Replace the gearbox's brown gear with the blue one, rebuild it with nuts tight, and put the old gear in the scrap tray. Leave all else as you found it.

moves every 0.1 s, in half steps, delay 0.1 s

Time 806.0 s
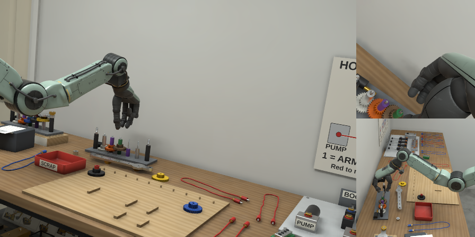C510 R455579635500600499540501591030t519531649i531581650m508581649r487548580e393549545

hold
hold
R500518500
R499536497
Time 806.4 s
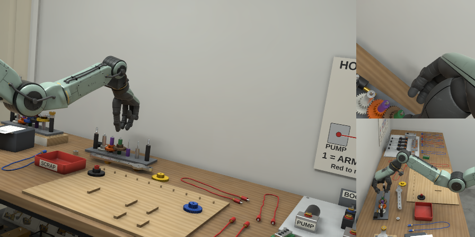C510 R455581635500600500541500591030t519531649i531581650m508581649r487548580e393549544

R499546497
R500548500
R500538500
R500526500
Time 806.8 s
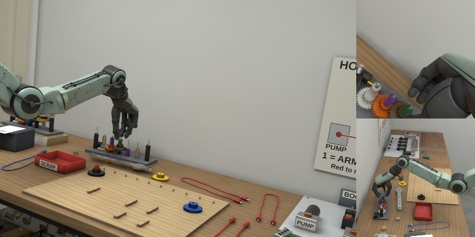C510 R455590635500600500541500591030t519531649i531581650m508581649r487548580e391552543

R500512500
hold
hold
hold
Rt500504500i500497500m500497500
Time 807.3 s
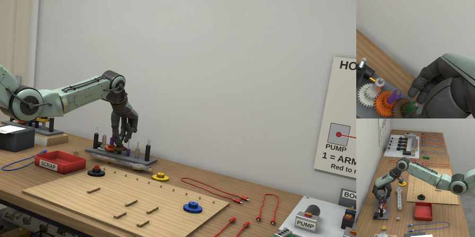C510 R455593635500600500541499591030t519531649i531581650m508581649r487548580e391553542

Rt500505500i500496500m500496500
Rt500505500i500496500m500496500
Rt500505500i500496500m500496500
Rt500505500i500496500m500496500
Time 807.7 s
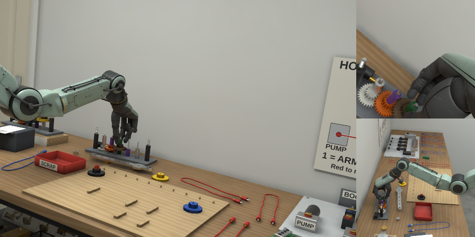C510 R455593635500600500541499591021t520536649i531577650m508576649r487548580e391553542

Rt500505500i500496500m500496500
Rt500505500i500496500m500496500
Rt500505500i500495500m500496500
Rt500500499i500495500m500496500
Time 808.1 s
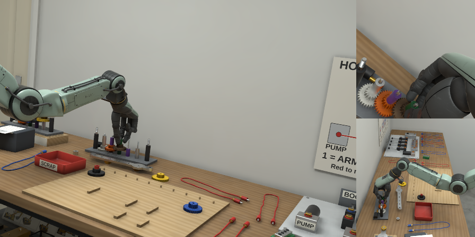C510 R455593635500600500541500591011t520541649i531572650m508571650r487548580e391553542

Rt500499499i500495500m500496500
R500502500t500504499i500499500m500500499
Rt501510498i500500499m500500499r500500499
Rt501514497i499498499m500498499r500500496
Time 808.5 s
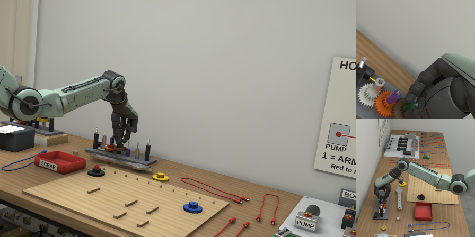C510 R455593635500600500541499591009t520541649i531569650m508569649r487548580e391553542

Rm500496499
R501490503i499495498m500495498r500500496
R501474503r500500497
R502454501r500500497
